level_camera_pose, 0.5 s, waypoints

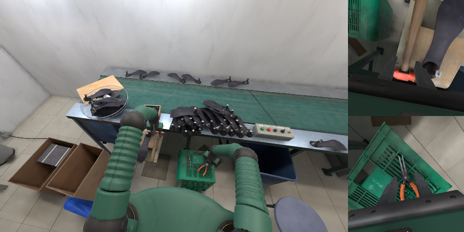R 282 1098 350, 0 100 -1, 76 -1 -65, 41. L -135 890 502, 0 100 -1, -99 0 12, 44. Base. Head 8 52. Camera 1611, 0 79 61, 100 0 0
R570775338500600499576499435041 L466722375500600499401500512044 B500500500 E500500

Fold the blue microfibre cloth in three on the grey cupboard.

R570783337500600500576500435041 L467731376500600500401500512044
